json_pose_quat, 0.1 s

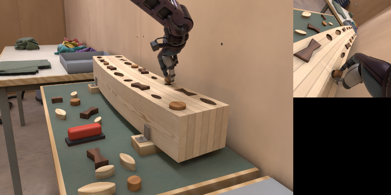R 472 -421 930, 22 -11 -97, 42 91 -1, 8, tips 13 24 104, 13 53 105, 5 36 54, -8 34 49, -18 33 44. Base. Camera -178 -921 1126, 70 64 -31, 68 -73 1
{"arm": {"position": [0.472, -0.421, 0.930], "rotation": [0.118, 0.211, 0.970, -0.029], "gripper": 0.008, "thumb": [0.013, 0.024, 0.104], "index": [0.013, 0.053, 0.105], "middle": [0.005, 0.036, 0.054], "ring": [-0.008, 0.034, 0.049], "little": [-0.018, 0.033, 0.044]}, "base": [0.000, 0.000, 0.000]}

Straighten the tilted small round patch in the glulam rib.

{"arm": {"position": [0.470, -0.419, 0.932], "rotation": [0.184, 0.243, 0.951, -0.048], "gripper": 0.000, "thumb": [0.014, 0.035, 0.101], "index": [0.015, 0.042, 0.102], "middle": [0.005, 0.037, 0.053], "ring": [-0.008, 0.035, 0.047], "little": [-0.018, 0.034, 0.044]}}
